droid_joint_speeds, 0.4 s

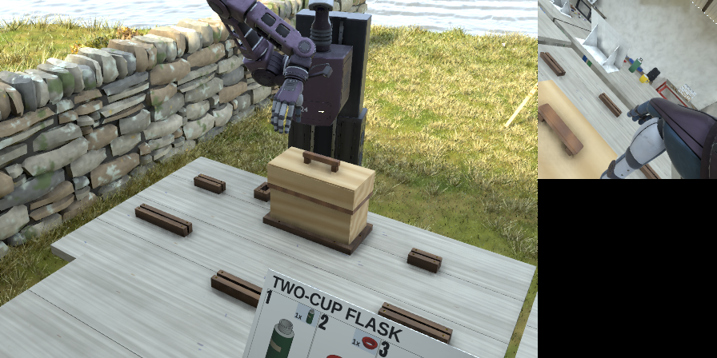R joints 147 17 -114 132 -91 68 -64, 379 13 312, 8 2 -100, 99 -7 8, 81, tips 13 -10 103, 18 88 105, 4 89 105, -10 90 102, -23 85 87. Torso joints 604. Base. Camera 1652 400 893, -82 -29 -49, -34 94 1

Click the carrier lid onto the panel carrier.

[0.17, 0.53, -0.09, 0.16, 0.08, 0.07, -0.44, 0.00, 0.000, 0.000, 0.000, 0.000, 0.000, 0.000, 0.000, 0.000, 0.000, 0.000, 0.000, 0.000, 0.000, 0.000, 0.000, -0.001, 0.000, 0.000, 0.000]
